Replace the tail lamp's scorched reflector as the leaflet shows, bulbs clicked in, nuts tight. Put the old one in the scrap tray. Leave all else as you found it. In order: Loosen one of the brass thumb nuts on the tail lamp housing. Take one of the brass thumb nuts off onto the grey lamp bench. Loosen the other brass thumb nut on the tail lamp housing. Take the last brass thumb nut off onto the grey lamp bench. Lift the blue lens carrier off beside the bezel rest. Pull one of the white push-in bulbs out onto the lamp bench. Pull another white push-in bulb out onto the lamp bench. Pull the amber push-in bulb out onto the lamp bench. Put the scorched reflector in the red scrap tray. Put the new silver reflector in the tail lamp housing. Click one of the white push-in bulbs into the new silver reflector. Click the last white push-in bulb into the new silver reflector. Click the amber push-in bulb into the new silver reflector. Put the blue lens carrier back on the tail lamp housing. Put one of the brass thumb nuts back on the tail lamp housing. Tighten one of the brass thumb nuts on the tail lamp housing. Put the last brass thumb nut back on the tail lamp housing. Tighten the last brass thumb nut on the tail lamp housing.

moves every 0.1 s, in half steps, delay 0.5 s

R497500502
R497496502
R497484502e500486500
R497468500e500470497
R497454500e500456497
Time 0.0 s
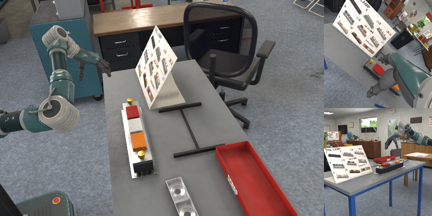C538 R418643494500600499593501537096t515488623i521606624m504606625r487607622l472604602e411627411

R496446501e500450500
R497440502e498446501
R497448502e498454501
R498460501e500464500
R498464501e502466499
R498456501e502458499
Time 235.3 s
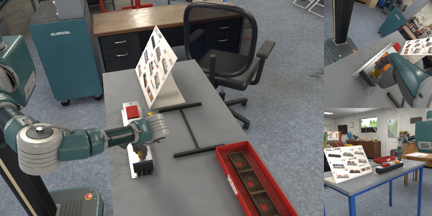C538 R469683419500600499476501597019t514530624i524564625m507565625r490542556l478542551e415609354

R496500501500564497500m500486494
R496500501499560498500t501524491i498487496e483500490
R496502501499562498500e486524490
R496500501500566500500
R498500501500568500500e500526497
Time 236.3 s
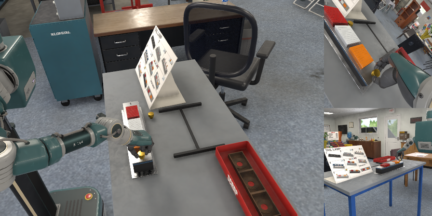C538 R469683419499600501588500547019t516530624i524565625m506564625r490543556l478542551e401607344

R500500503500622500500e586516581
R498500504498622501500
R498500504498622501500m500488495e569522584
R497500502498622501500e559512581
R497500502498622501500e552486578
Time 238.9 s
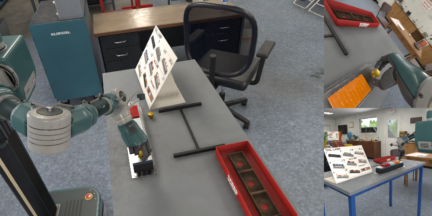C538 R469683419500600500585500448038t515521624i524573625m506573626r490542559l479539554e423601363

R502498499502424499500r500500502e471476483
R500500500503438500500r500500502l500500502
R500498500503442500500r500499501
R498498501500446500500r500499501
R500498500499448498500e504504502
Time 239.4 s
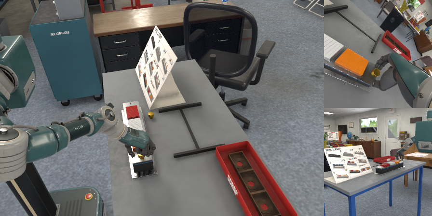C538 R469683419499600499594501533038t515520624i524573625m506573626r490541564l479539558e405600347

R498500501500450500500e497530492
R497500502501450502500e495546489
R497498502500450500500e501550494
R497498502500438500500
R497500502500424500500
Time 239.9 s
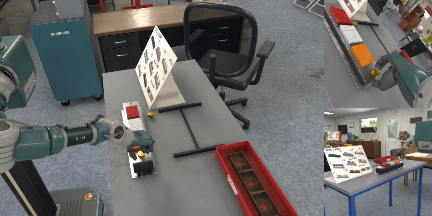C538 R469683418500600499568500574038t515520624i524573625m506573626r490540566l478539560e405595348

R498500504500410500500
R500498503500396500500
R500498503500386500500e573518561
R500498503501380502500
R500498503500378500500e580506586
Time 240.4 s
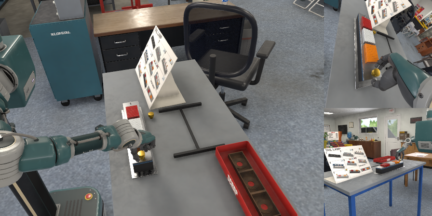C538 R469683418500600500516500599038t515520624i524573625m506573626r490540566l478539560e407605348

R500500503498378501500
R500500503497378500500e561494587
R498500504497378500500
R498498501496378498500
R498498501496378498500e533488560
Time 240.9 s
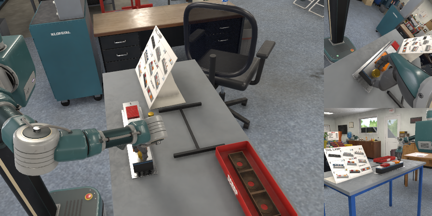C538 R470683419500600501434499575038t515520624i524573625m506573626r490540566l478539560e423609363

R500498500496386498500
R500498500497424500500
R497498500497468500500
R500498500
Rt500502500i500497500m500497500
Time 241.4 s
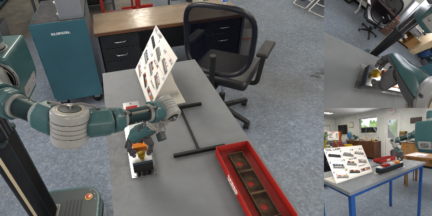C538 R470683419500600502402500481038t515520624i524573625m506573626r490540566l478539560e434608380

Rt500508500i500491500m500491500
Rt500503500i500497500m500498500
Rt501510498i499496499m500495498r500500499l501500499
Rt502521494i498490497m499490496r500500497l501500497
Rt503532488i498484495m499484494
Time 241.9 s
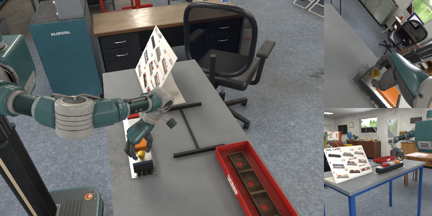C538 R470683419499600501414500450037t515520624i524573625m506573626r490540566l478539560e436606383

Rt503531488i498484495m499485494r500500497
Rm500485494r500500497l501500498
Rl501500498
Rr500500497l500500498
R496498501500506500500i498485495r500500497l500500498
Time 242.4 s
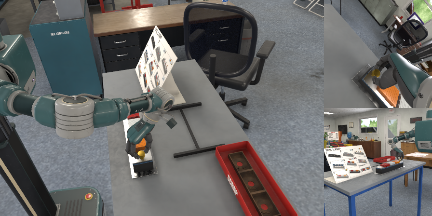C538 R470683419500600500414500450020t515530623i523565625m506565624r490540564l479539557e436606384

R496500501500546500500
R497500500500590500500t504530487r500501497l500501498e491514477
R497500500500616500500
R497500500500620500500e473508448
R496500501500622500500r500501499l500501499
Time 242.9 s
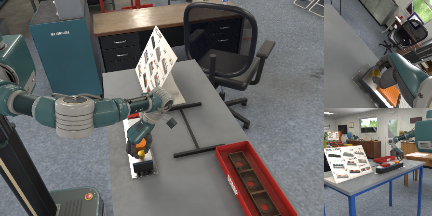C538 R470683419500600500413500451019t515530623i524565625m506565624r490540560l479539554e436606383

R494500499500622500500
R494500499502622499500e437500414
R496500501500622497500r499501499l500501499
R496502501499622498500
R496502501500620500500
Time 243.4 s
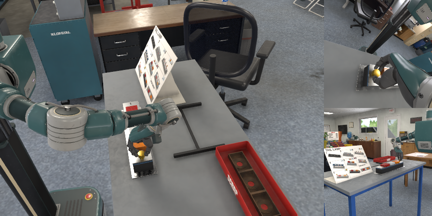C538 R470683419500600500412500547019t515531623i524564625m506565625r490541557l478541552e430609373

R496502501502610499500
R497502500500598497500
R497502500499588498500
R498502501499574498500e478452489
R498502501499562498500
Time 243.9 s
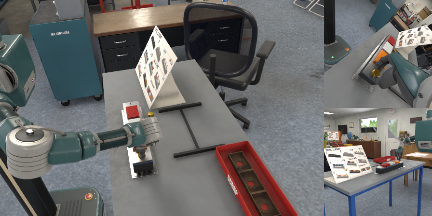C538 R469683418499600499486501599019t515531623i524564625m506565625r490542556l478542551e413608353

R497502500499556498500e490470497
R497502502500558500500e485504489
R497502502499560498500e488528489
R498502501499564498500e491538491
R498502501499566498500
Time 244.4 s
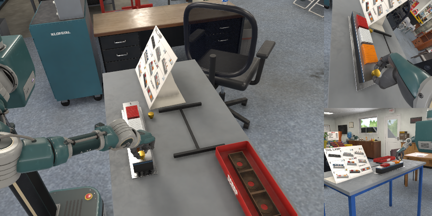C538 R469683419500600500558500581019t516531623i524565625m506565625r490542556l478542551e404601347

R498500501499572498500e510534503
R498500501499586498500
R500500503500600500500
R501500502500612500500e572514554
R500500503500618500500
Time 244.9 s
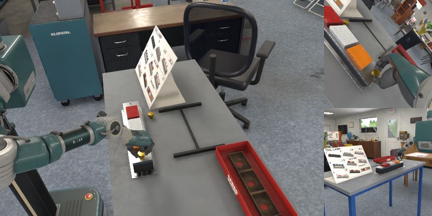C538 R469683419500600500591500541019t516531623i524565625m506565625r490542556l478542551e402605345

R500500503499622498500e585514579
R501500502498622501500
R501500502498622501500e567522582
R500500503498622501500e557512577
R498500501498622501500e551484576
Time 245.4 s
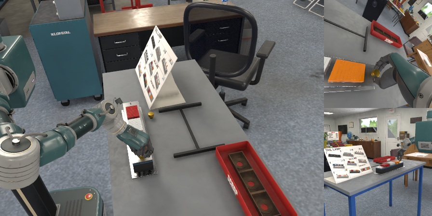C538 R469683419500600501593501463019t516531623i524564625m506565625r490542556l478542551e415611354

R498500501500614503500e543458568
R497500502498576501500
hold
R496500501501506502500
hold
